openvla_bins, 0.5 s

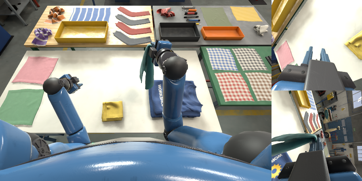R 84 -209 569, -19 -61 77, 12 -79 -60, 3. L -348 -47 743, -1 -13 99, 58 81 11, 29. Base. Head 0 62. Camera 1662, 0 -47 -88

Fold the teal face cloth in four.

127 129 127 128 128 128 0 128 128 128 128 128 128 79 128 128 128 128 128
